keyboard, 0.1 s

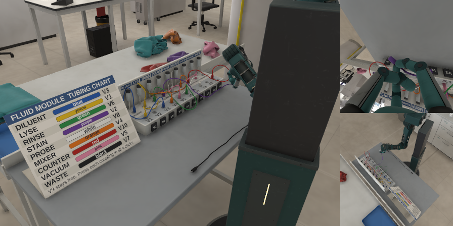R 316 616 1224, -3 89 46, -97 8 -23, 15, tips 0 29 105, 6 3 148, -9 5 150. Base. Camera 1625, 0 54 84, 100 0 0

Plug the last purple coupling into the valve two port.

> a9 r7 s3 i1 j4 x15
